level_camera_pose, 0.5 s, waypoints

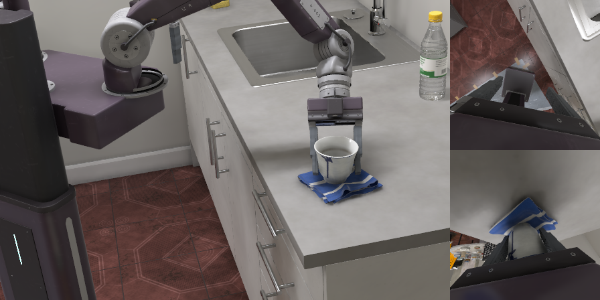R 162 749 1336, -8 75 -66, 99 0 -12, 73. L -230 659 1847, 0 100 0, 83 0 -55, 110. Camera 787, -4 46 89, 100 9 0
R541687584492575434599500488073 L442665712500600500583500445110

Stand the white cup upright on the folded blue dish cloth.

R540690584492575434599500488063
